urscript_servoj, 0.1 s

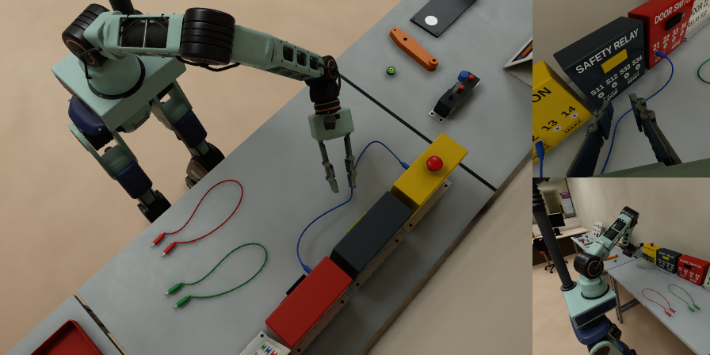R joints -13 60 36 96 -104 72 -42, 628 208 117, 68 -42 -60, -52 -85 0, 34. Torso joints 399. Base. Camera 823 -237 1174, -30 28 -91, 73 69 -3
servoj([-0.2190, 1.0450, 0.6324, 1.6694, -1.8133, 1.2627, -0.7408])
rq_move(193)
set_torso([0.399])
set_base([0.000, 0.000, 0.0000])

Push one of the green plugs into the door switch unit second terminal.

servoj([-0.1646, 1.0268, 0.6197, 1.6972, -1.7163, 1.3282, -0.6769])
set_torso([0.398])
set_base([0.000, 0.000, -0.0001])
